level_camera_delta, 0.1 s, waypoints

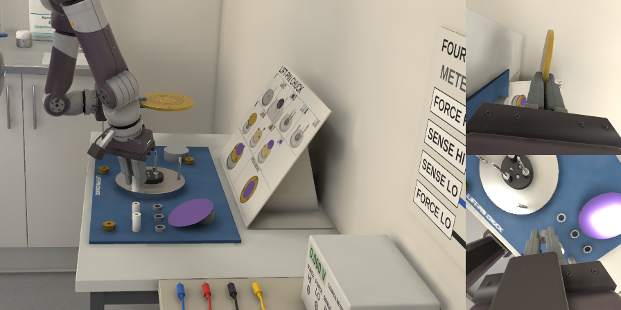R -163 563 1324, 14 94 31, 93 -1 -38, 15. L -207 524 1760, 95 1 31, 1 -100 0, 8. Base. Camera 642, 3 35 94, 100 -8 0

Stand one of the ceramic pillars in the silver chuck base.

R500460520500500500495 L500498501500500500492 B500500500
